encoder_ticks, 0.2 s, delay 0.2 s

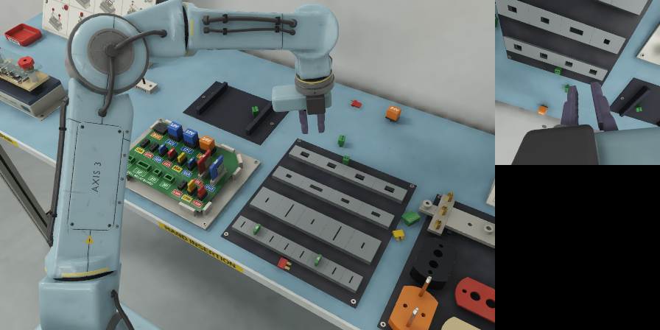R joints -30 43 -62 86 8 82 95, 599 -82 114, -1 -15 -99, -47 87 -13, 19. Torso joints 424. Camera 12 -327 703, 55 39 -74, 53 -84 -5
1707,2539,1346,3032,2136,2982,3125,19,424

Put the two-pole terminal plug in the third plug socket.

1870,2620,1393,2924,2227,3062,3163,19,424
